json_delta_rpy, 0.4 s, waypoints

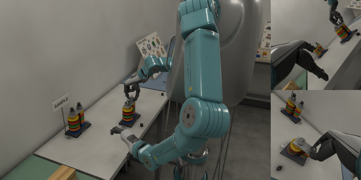R 347 -75 126, 0 1 -100, 99 -15 0, 15, tips 13 25 124, 16 65 126, 7 45 63. L 274 250 82, 55 -33 -77, -66 40 -64, 96, tips 15 12 123, 21 -106 124, 4 -106 125. Base. Camera -36 970 710, 30 -85 -44, -94 -33 0

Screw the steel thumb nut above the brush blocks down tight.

{"right": {"position": {"x": -0.6, "y": -0.6, "z": -0.2}, "grip": 0.19, "thumb": {"thumb_x": 1.9, "thumb_y": -1.5, "thumb_z": 0.0}, "index": {"index_x": 0.0, "index_y": 4.0, "index_z": 0.0}, "middle": {"middle_x": 0.0, "middle_y": -1.0, "middle_z": 6.0}}, "left": {"position": {"x": 0.0, "y": 0.0, "z": -0.3}, "rotation": {"roll": -0.1, "pitch": 0.0, "yaw": 0.9}}, "base": {"forward": -0.1, "left": 0.1, "turn_left": 0.0}}
